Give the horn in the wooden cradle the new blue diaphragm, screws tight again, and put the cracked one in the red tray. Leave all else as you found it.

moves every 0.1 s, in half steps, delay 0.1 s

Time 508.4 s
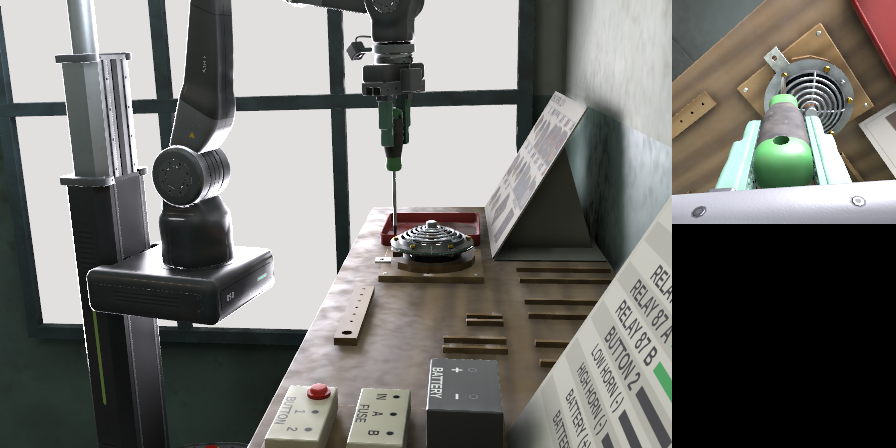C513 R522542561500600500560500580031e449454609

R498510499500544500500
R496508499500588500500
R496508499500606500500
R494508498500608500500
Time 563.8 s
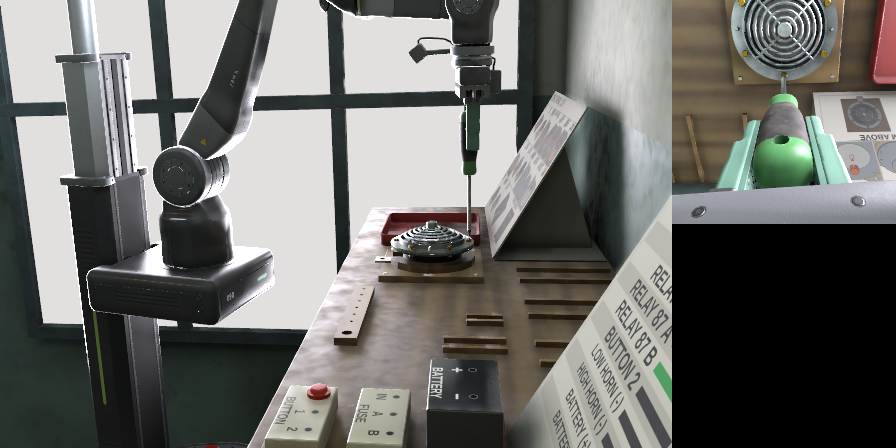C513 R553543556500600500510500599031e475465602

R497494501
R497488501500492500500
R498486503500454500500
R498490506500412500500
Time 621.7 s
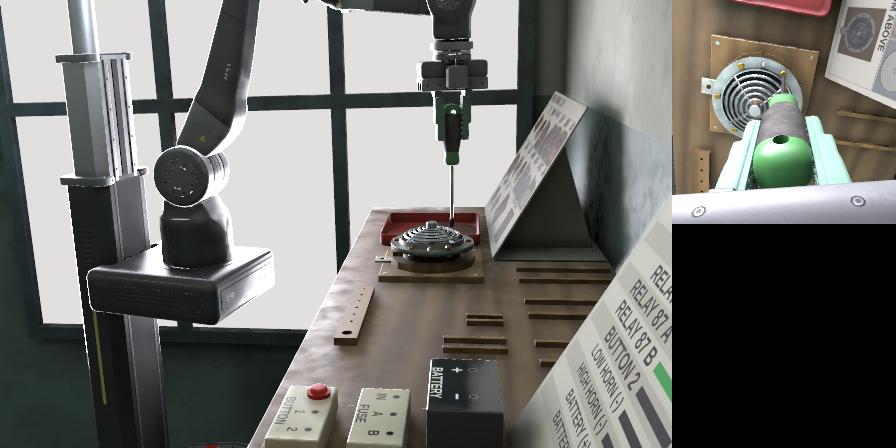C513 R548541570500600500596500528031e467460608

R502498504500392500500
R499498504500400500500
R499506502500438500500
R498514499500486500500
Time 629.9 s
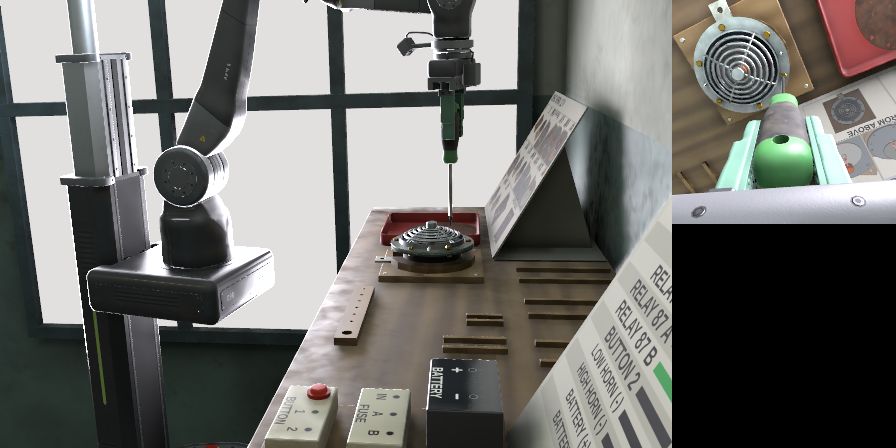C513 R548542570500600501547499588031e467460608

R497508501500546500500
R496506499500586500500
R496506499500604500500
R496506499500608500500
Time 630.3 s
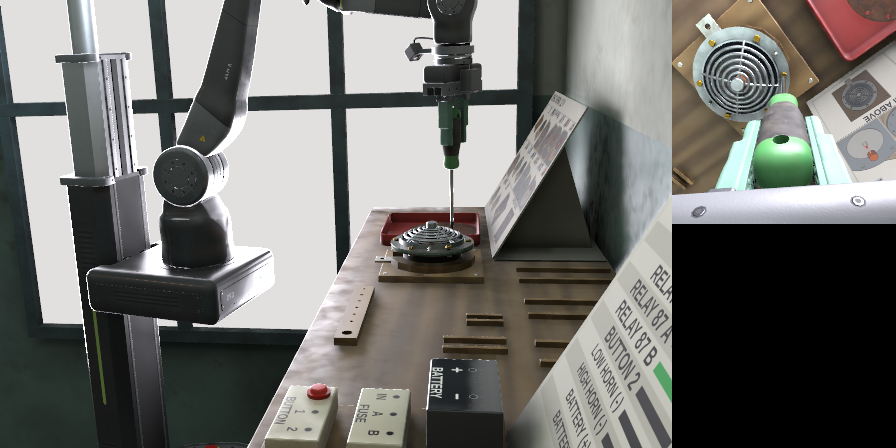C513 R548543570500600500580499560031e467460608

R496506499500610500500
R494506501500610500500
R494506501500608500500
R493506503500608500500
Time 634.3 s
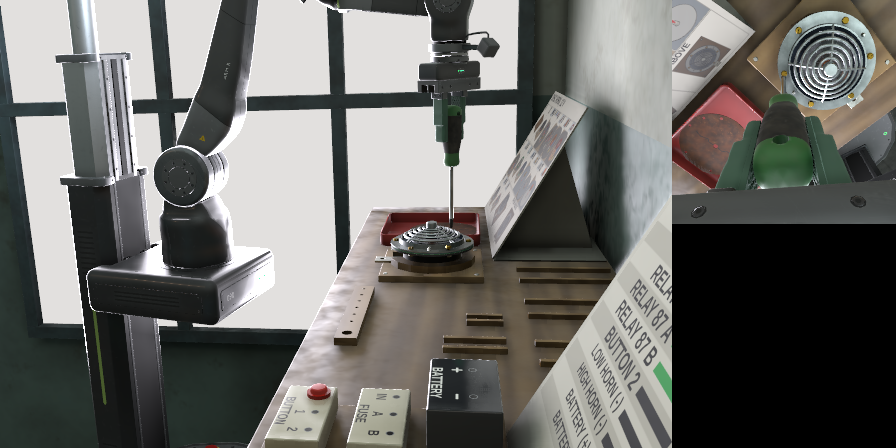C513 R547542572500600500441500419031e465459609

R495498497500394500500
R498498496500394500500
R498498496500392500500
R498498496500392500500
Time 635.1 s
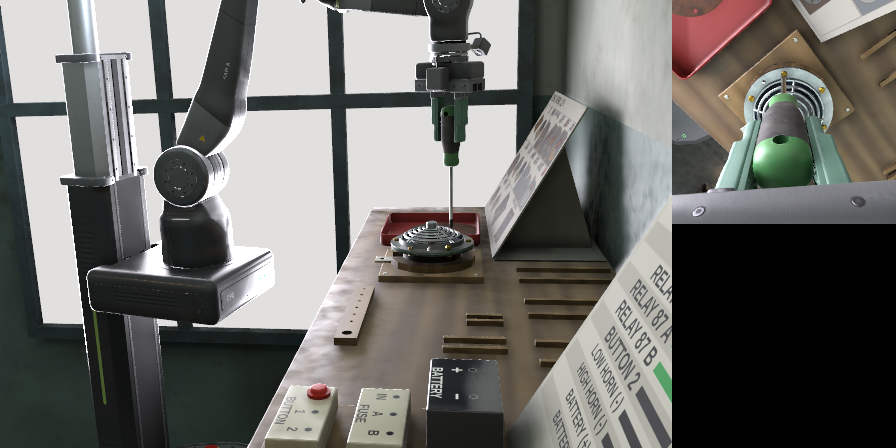C513 R546542570500600500586500448031e466460608

R502498501498394499500
R503500502498392499500
R503498502500392500500
R502498501500392500500
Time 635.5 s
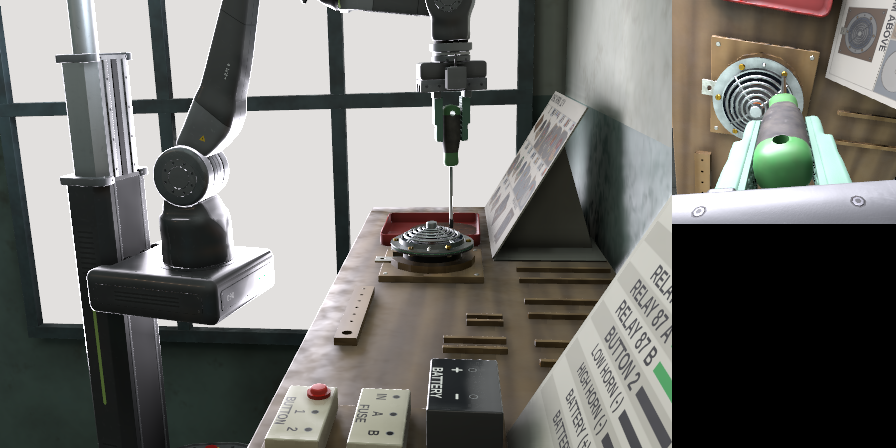C513 R547542570500600500596500528031e467460608

R501498503500392500500
R501500503500400500500
R499508502500438500500
R497514501500486500500
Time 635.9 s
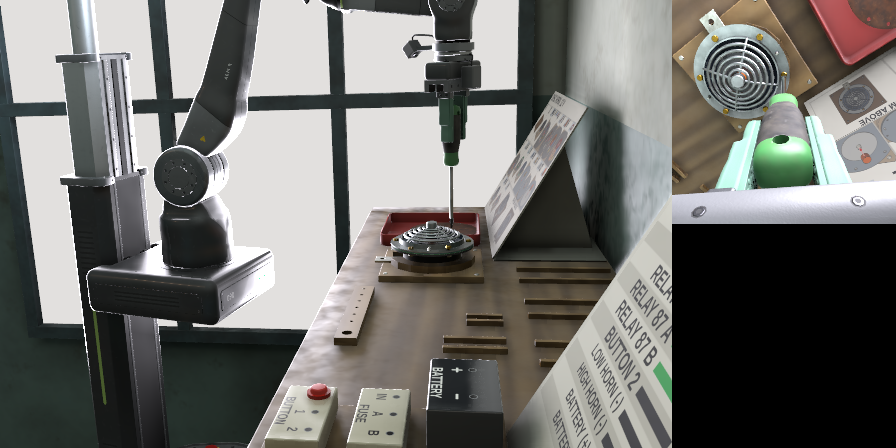C513 R548542570500600500551500586031e467460608

R496510499500544500500
R495508497500588500500
R495508497500606500500
R494506498500610500500
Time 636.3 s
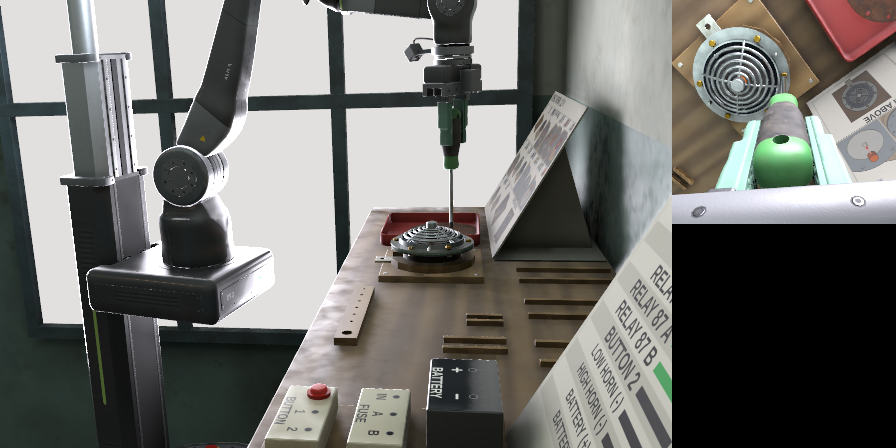C513 R548543570500600500580499559031e467460608

R496506499500610500500
R496508499500610500500
R494508501500610500500
R494506501500602500500
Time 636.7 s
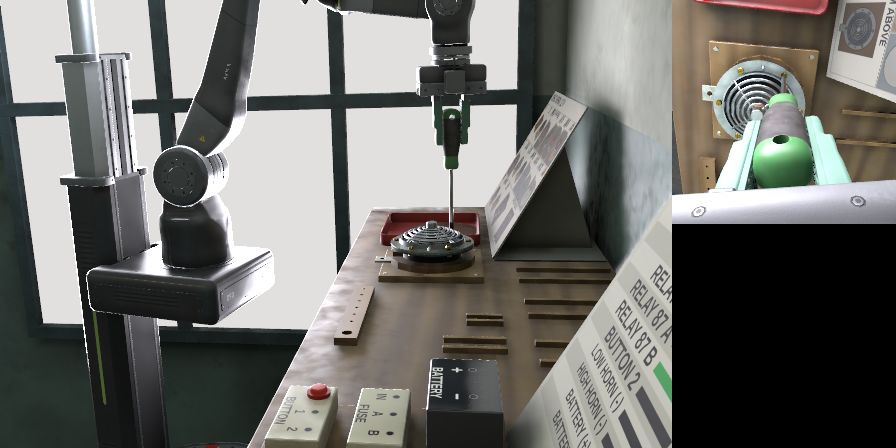C513 R547543570501600500598499481031e466460608

R497506501499564502500
hold
hold
hold
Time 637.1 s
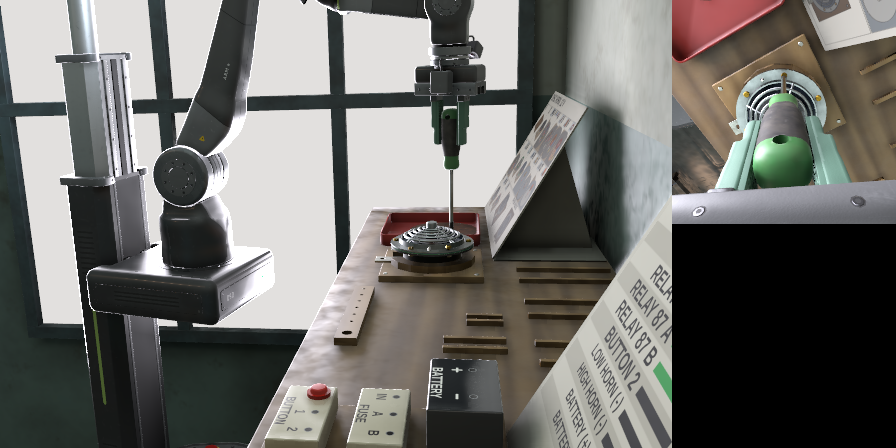C513 R547543570501600500584500446031e466460608

R497506501500548500500
R496506502500594500500
R495506504499608502500
R495508504499608502500
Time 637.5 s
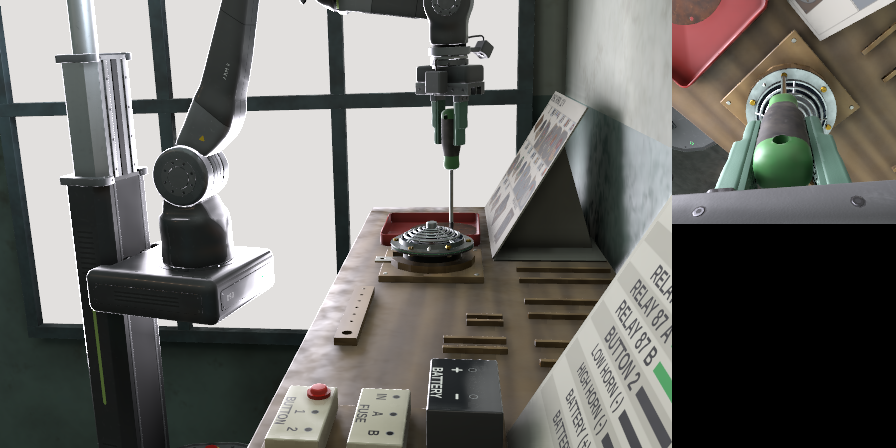C513 R546543571501600500552500415031e466459608

R495508504500610500500
R497508505499610502500
R499508504501610503500
R501508503501610503500
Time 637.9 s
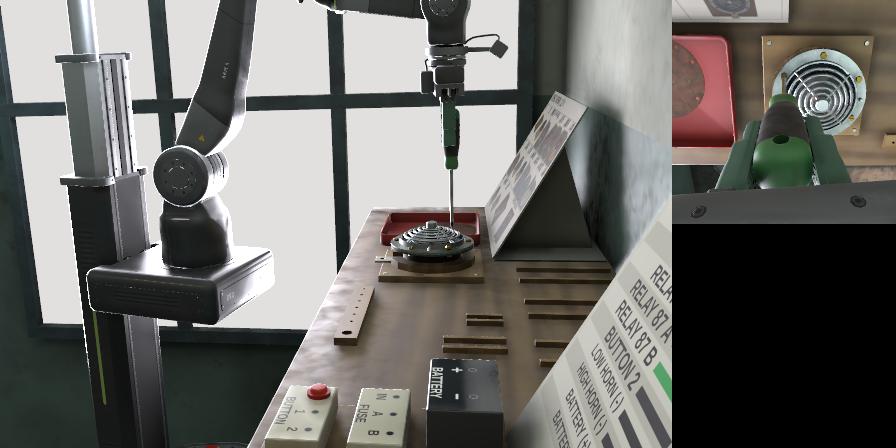C513 R546543572501600499473500404031e465459609

R501508503502610501500
R501508503502610501500
R501506503502610501500
R501506503502610501500
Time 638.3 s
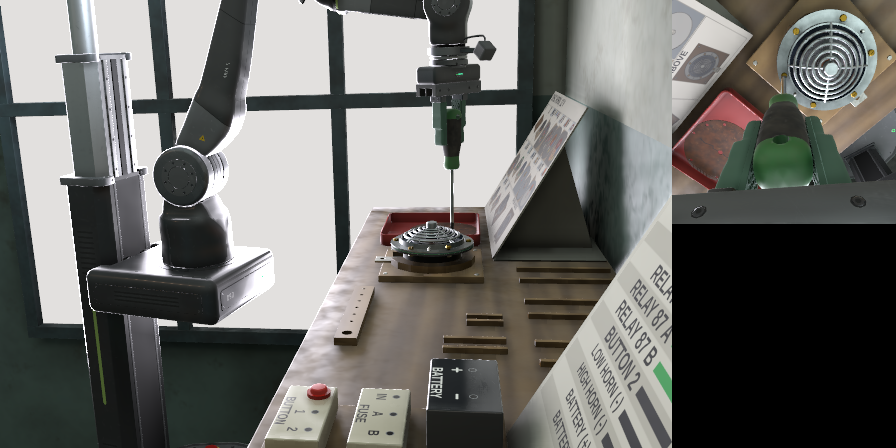C513 R547543572501600500411501455031e466459609

R501506503502610501500
R502506501502610501500
R502506501502610501500
R500506500502610501500
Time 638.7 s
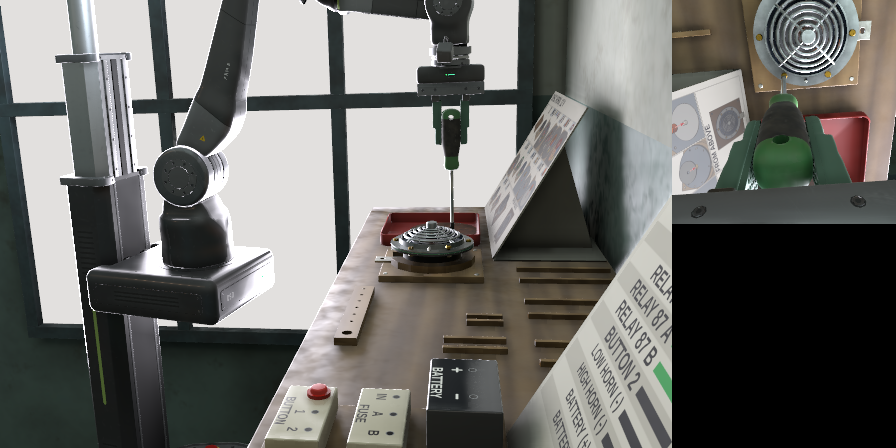C513 R548543572500600500407501536031e466460609

R500506500502610501500
R499506497502610501500
R499506497502610501500
R498508499502602501500
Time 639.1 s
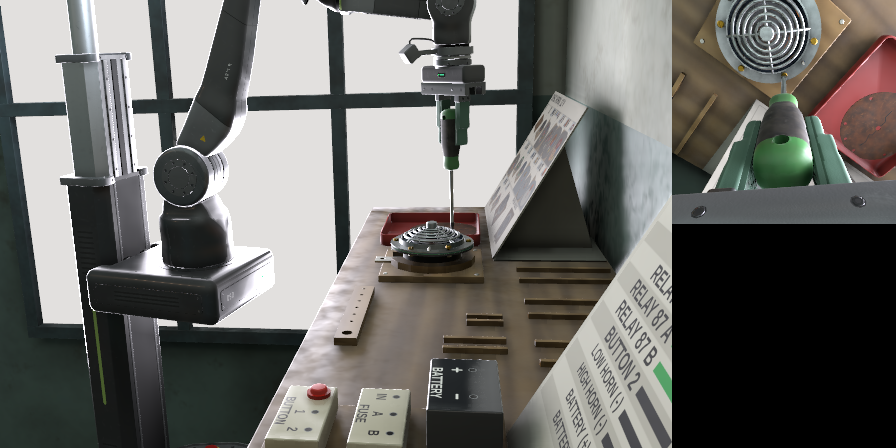C513 R548543571500600500463500593031e467460609

R498508499500564500500
hold
hold
hold
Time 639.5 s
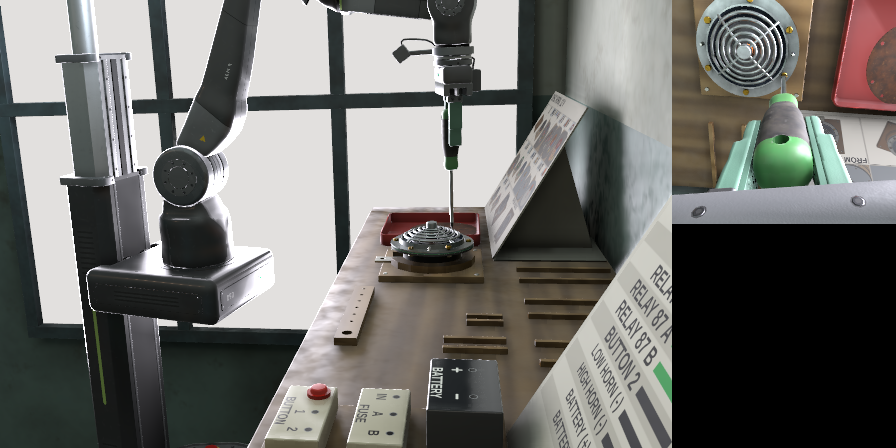C513 R548543571500600500500500600031e467460608

R499498502
R499490502502494501500
R499486502500460500500
R496488502500424500500
R495492507500408500500
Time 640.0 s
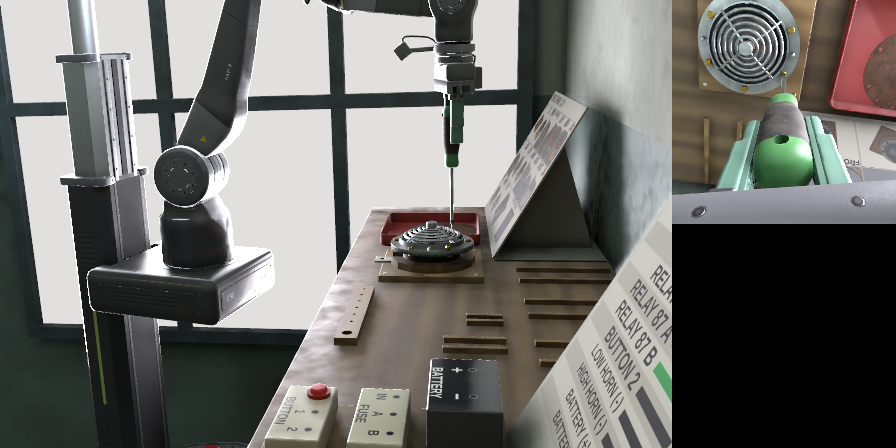C513 R548542571500600500479500598031e467460609

R497494505500406500500
R495492504500404500500
R494492501500404500500
R494492498500404500500
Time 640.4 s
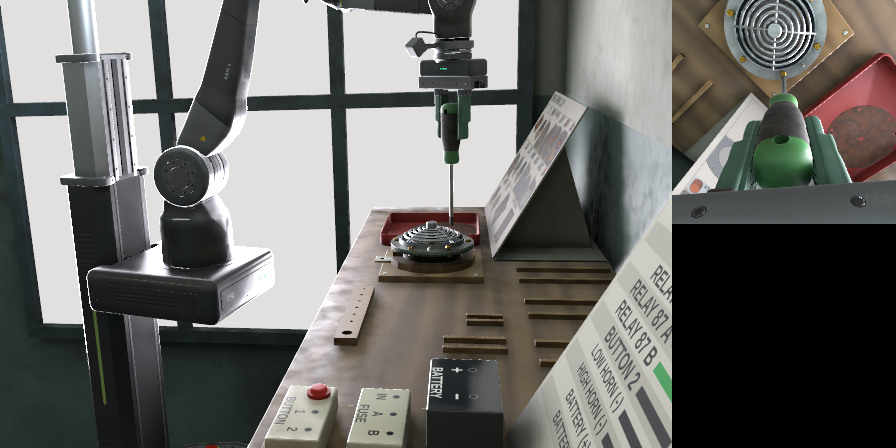C513 R548541572500600500419500558031e466459609

R494494498500404500500
R497494498500404500500
R497494498500412500500
R497496498500446500500
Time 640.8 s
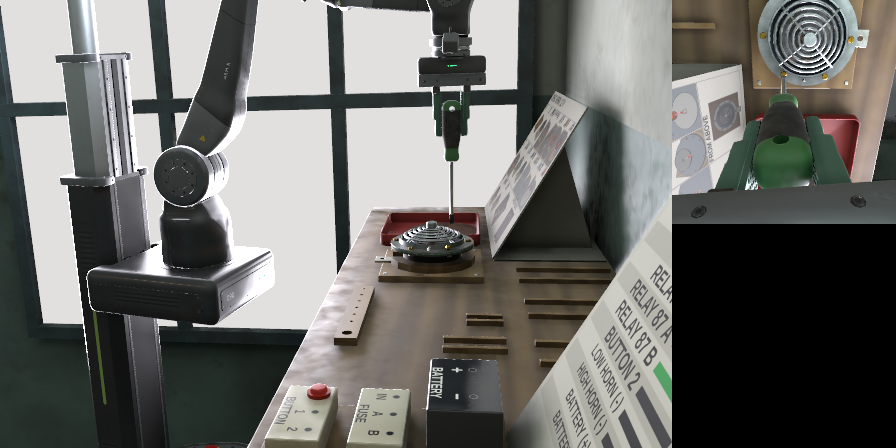C513 R548540571500600500401500489031e465459609

R498496499500482500500
hold
R497498501
hold
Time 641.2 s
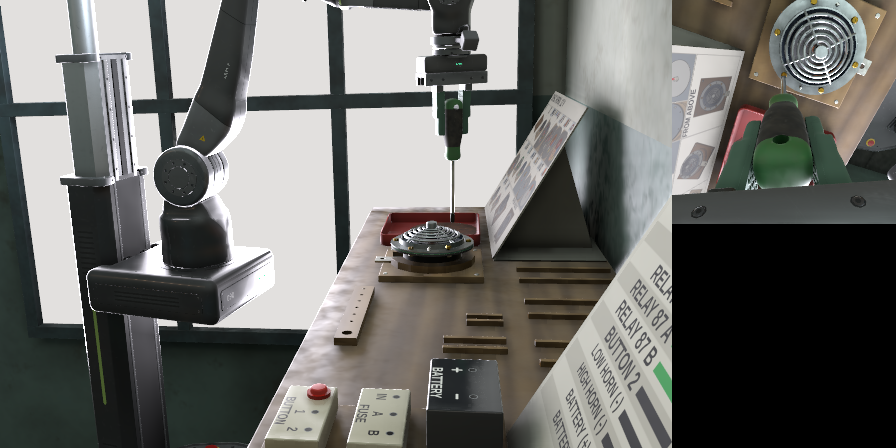C513 R548539571500600500403500474031e466459609

hold
hold
R496498502
R496498502500498500500
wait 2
R498510503
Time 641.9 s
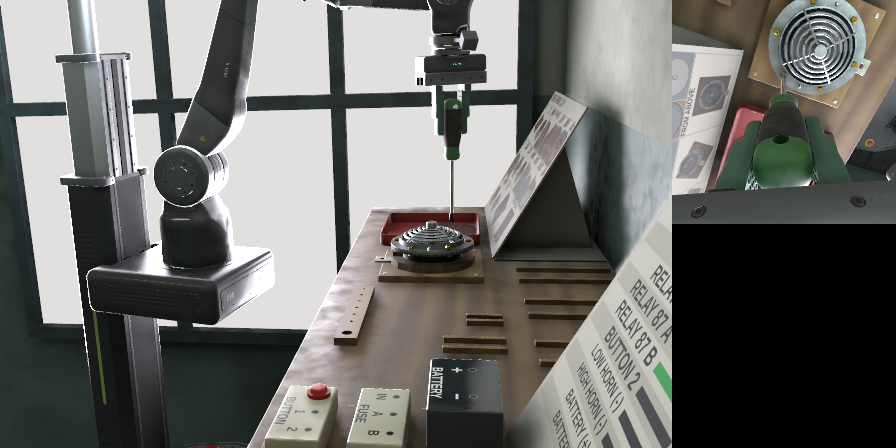C513 R547539571500600500404500473031e465459609

R497522508
R495522507
R498514503498508499500
R499508502500542500500
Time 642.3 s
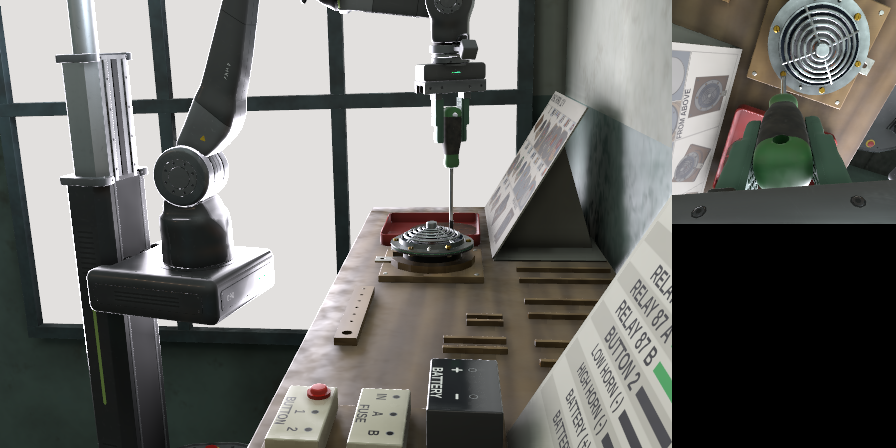C513 R547543572500600500403500474031e466459609

R502506501500576500500
R503506499500592500500
R503506499500598500500
R502506497500598500500
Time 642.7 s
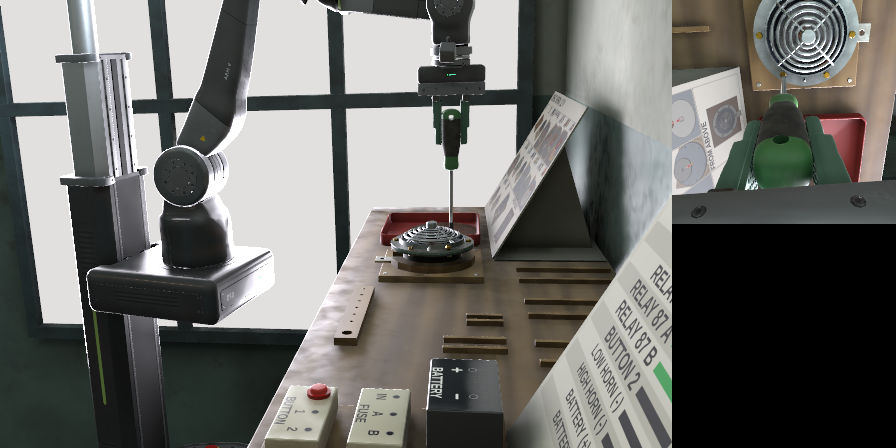C513 R548544572500600500405500530031e467460609

R502506497500596500500
R501506496500596500500
R501506496498598499500
R499506494498598499500
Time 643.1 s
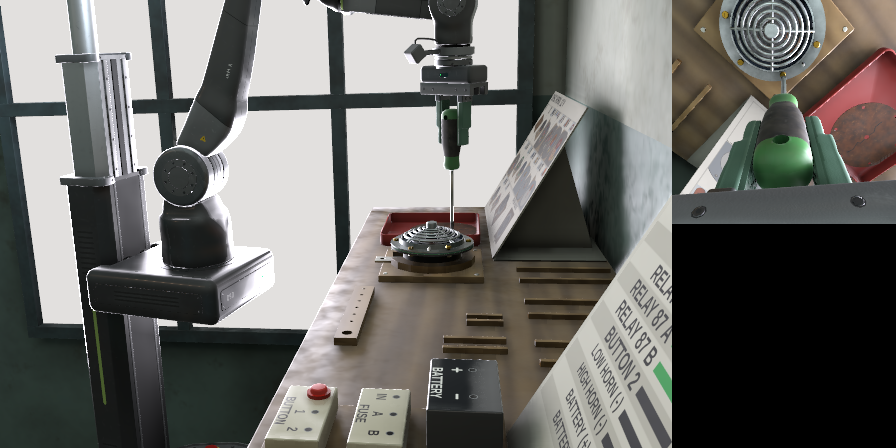C513 R548544571500600501450499587031e467460608

R499506494499590502500
R498506496499556502500
R498506499497520501500
hold
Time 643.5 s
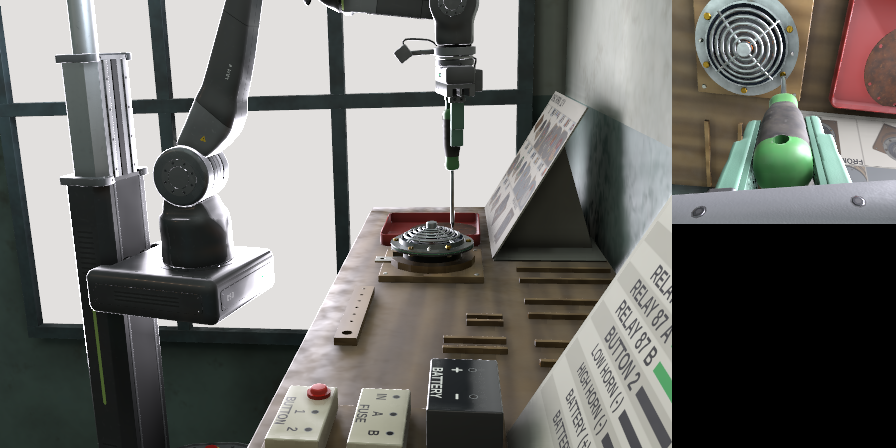C513 R549544571500600501500499600031e468460608

hold
R497498498
R497490498500492500500
R496486502500452500500
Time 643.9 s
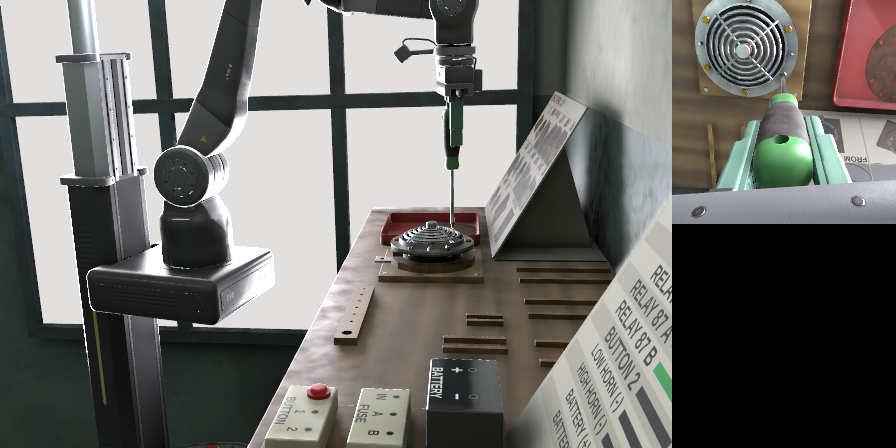C513 R549543570500600500498500600031e467460608

R495488507500412500500
R495494507498394499500
R497496505500390500500
R495496504500390500500
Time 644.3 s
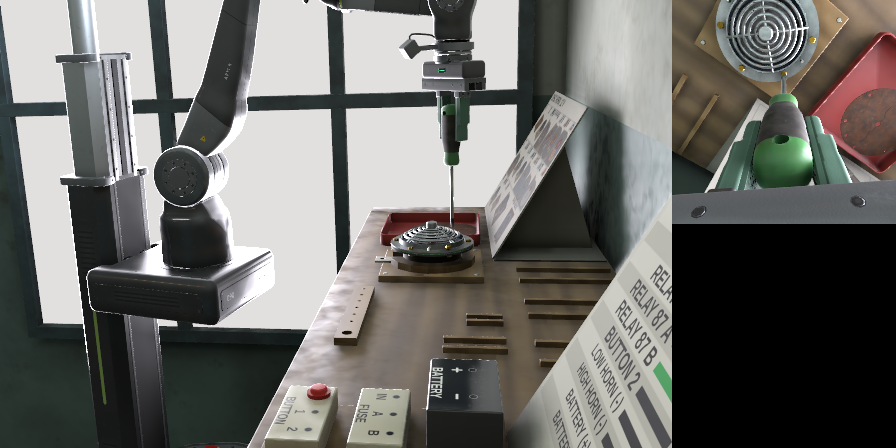C513 R548541572500600500430500572031e466460609

R493496503500390500500
R492496504500390500500
R493496503500390500500
R493496500500390500500
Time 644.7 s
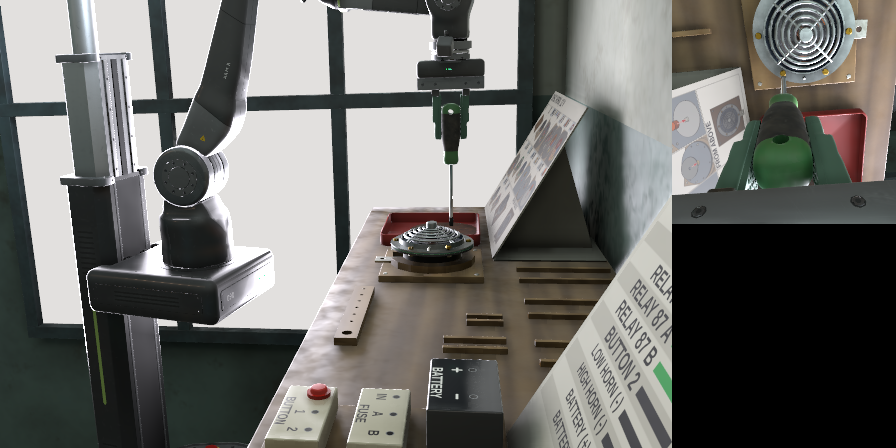C513 R547541572500600500400500495031e465459609

R494496498500390500500
R494496498500388500500
R495496497500388500500
R495496497500390500500
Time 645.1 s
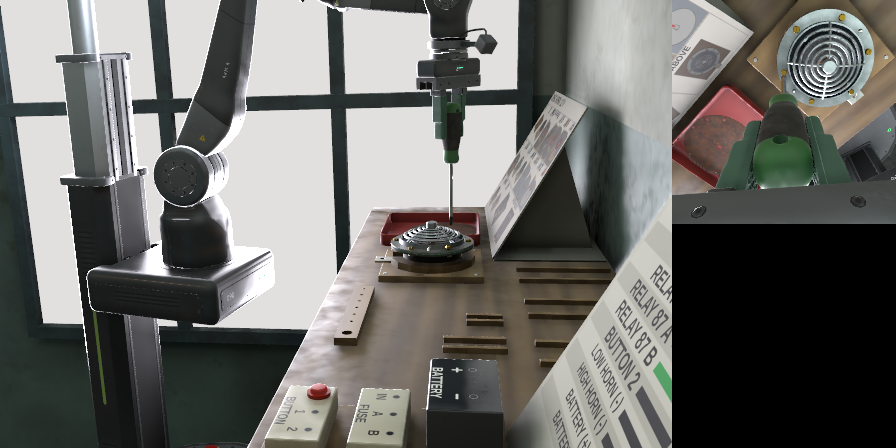C513 R547541572500600500438500421031e465459609

R495496497500390500500
R496496495498390499500
R499496494498390499500
R499496497500390500500
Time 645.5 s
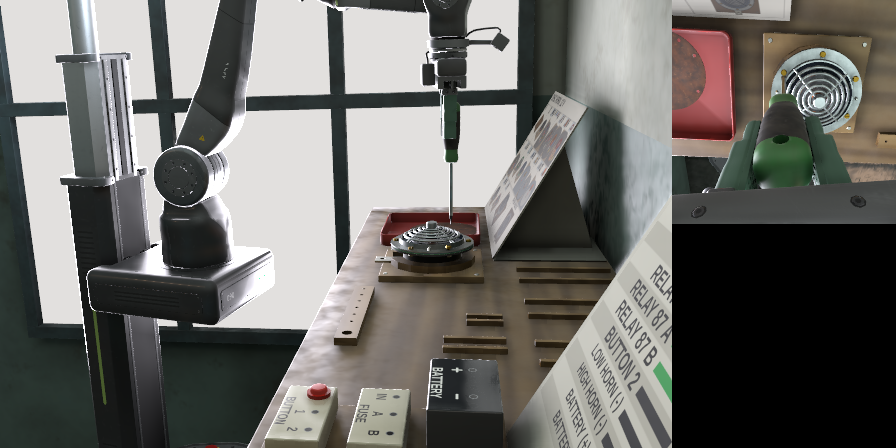C513 R546540571500600500518500402031e465459609

R499496497500390500500
R501496498498388499500
R502496501498388499500
R502496504500390500500
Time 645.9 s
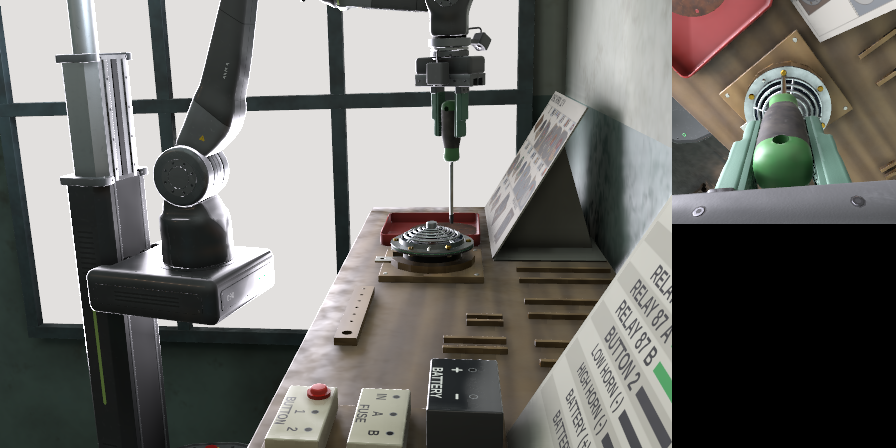C513 R547540570501600500586499449031e465459609

R501496503500398500500
R499496502500436500500
hold
hold
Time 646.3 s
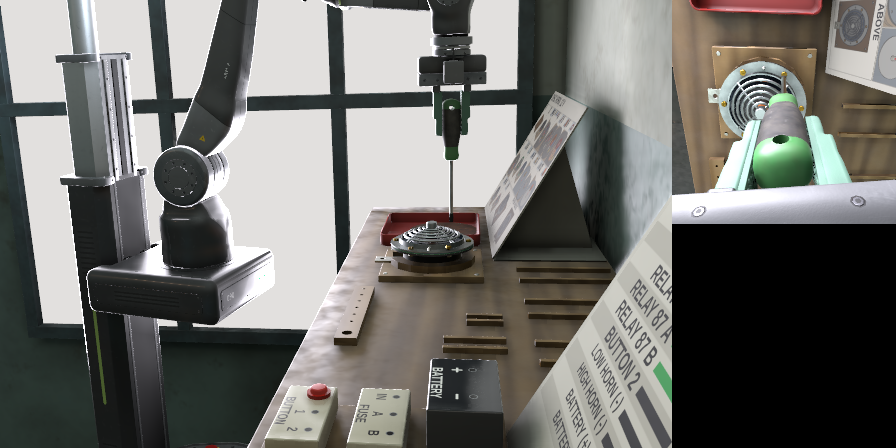C513 R547539571500600500600500496031e465459609

R499498502500500500500
R499500502
R497508501500506500500
R498516499500510500500
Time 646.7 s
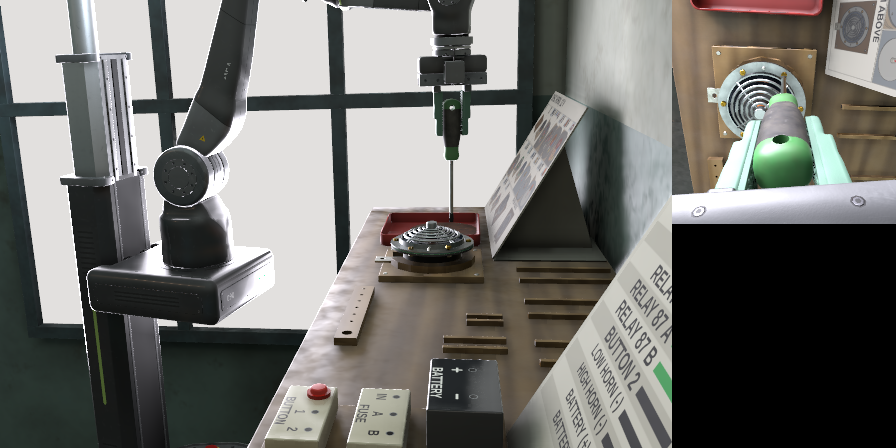C513 R547540571500600500600500494031e466460609

R498516499500508500500
R497512498
R496508499
R497504501
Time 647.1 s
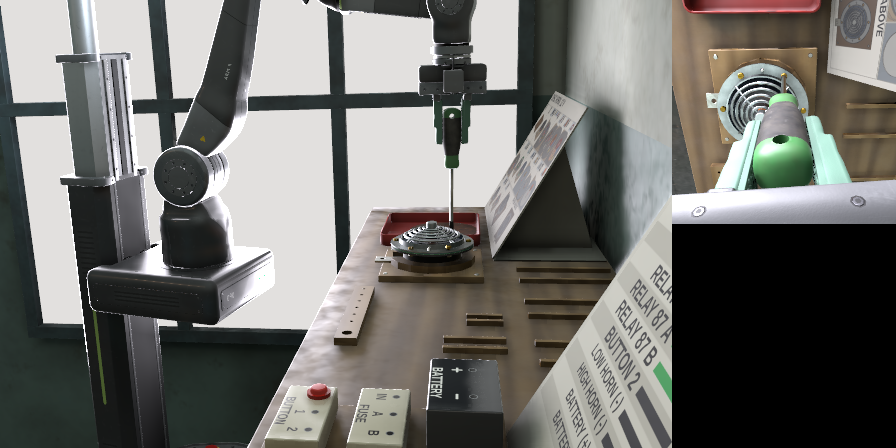C513 R547544570500600500600500491031e467460608

R499502502
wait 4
R498500499
hold
R498500499
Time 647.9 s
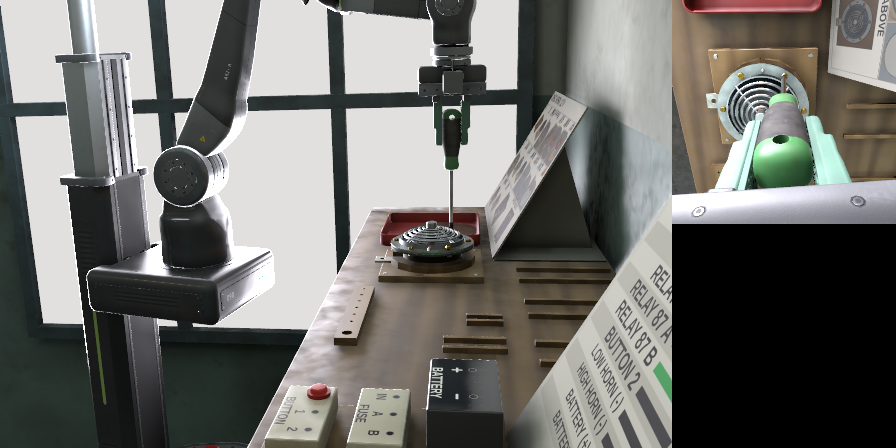C513 R547544570500600501600500491031e467460608

R498500496
R498500496498500499500
R498498496
R498498499496494499500
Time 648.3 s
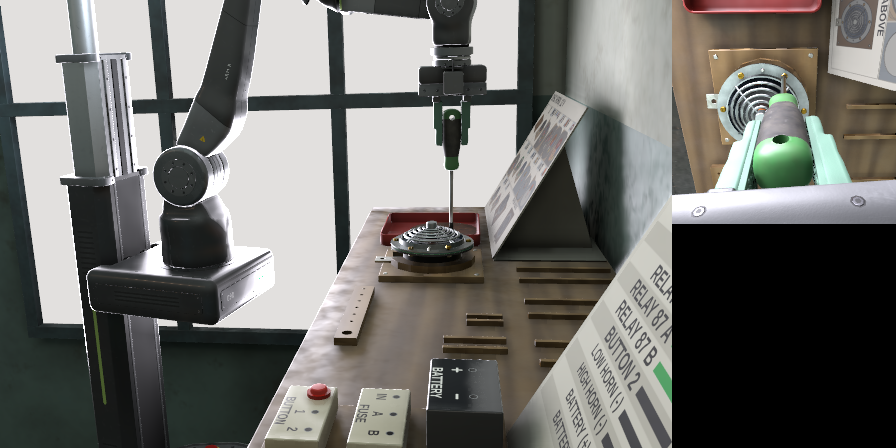C513 R547544570500600501600500491031e467460608

R499498502498488499500
R498498506
R498498506
R498498506
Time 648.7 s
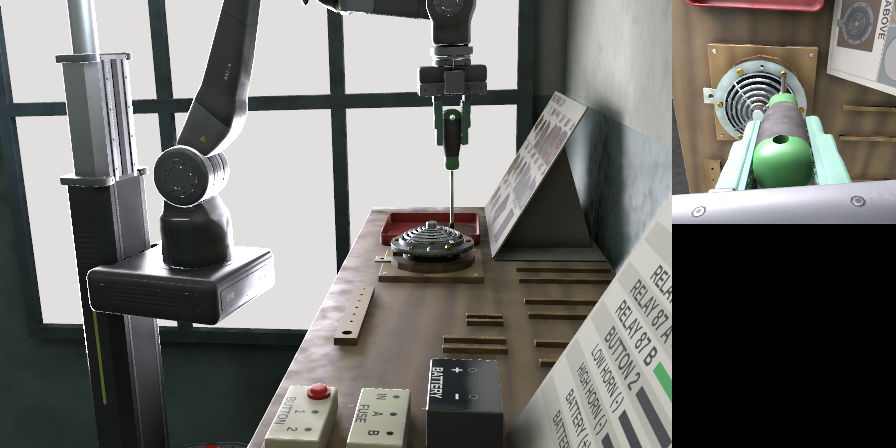C513 R547544570500600500600500496031e467460608

R499498504
R497498501500512500500
R497500498500522500500
R495500497500516500500
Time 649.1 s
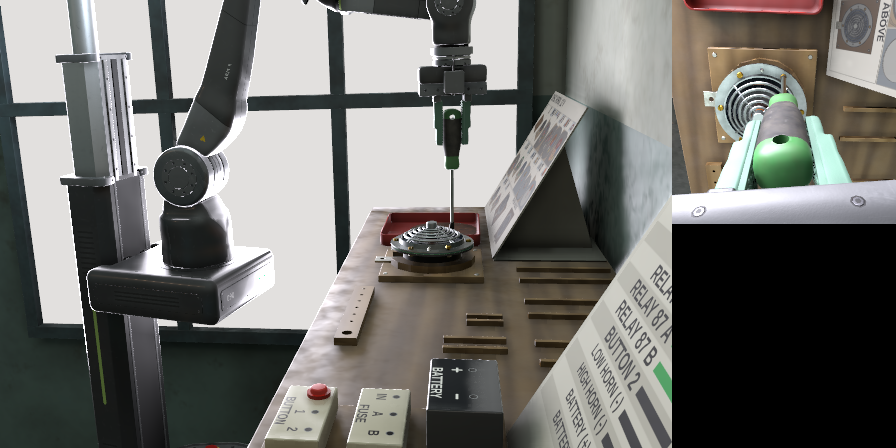C513 R547544570500600500600500490031e467460608

R495498497
R496500495
R498500496500498500500
R497502501500494500500
